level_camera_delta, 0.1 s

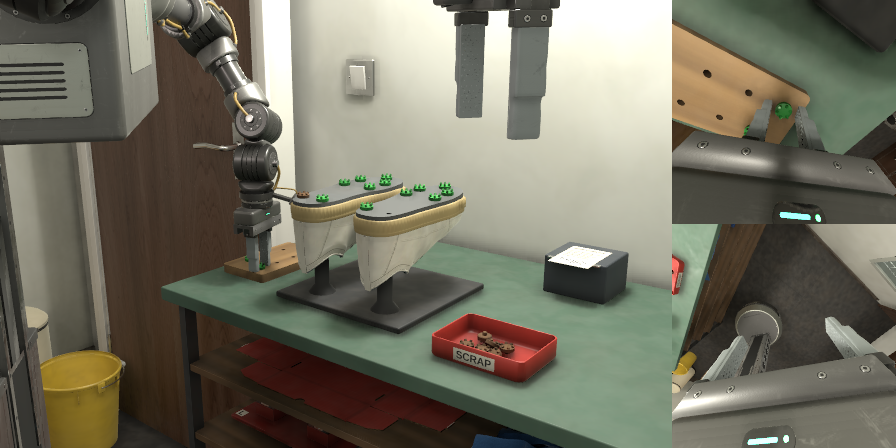R 118 68 561, 0 100 0, 13 0 -99, 110. L -165 477 1449, -1 100 0, -43 0 -90, 34. Camera 508, 0 26 96, 100 2 0

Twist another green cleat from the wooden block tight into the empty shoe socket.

R500500500 L500500500500500500466
